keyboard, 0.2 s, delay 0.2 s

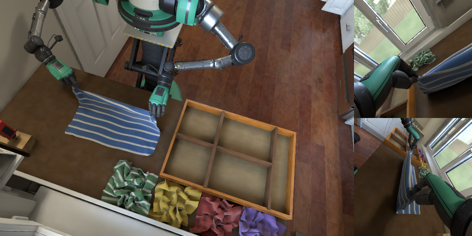R -428 860 629, 16 98 -12, 82 -20 -54, 0, tips 12 52 121, 22 41 122, 6 58 126, -10 43 56, -22 42 51. L -49 874 488, -11 92 -37, 28 39 88, 0, tips 12 -43 123, 22 -49 125, 4 -43 124, -13 -47 122, -28 -49 109. Base. Camera 1764, 6 88 47, 100 -7 0

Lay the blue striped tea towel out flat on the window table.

R> d6 f21 w20 q1 j1 L> d7 f18 w19 k1
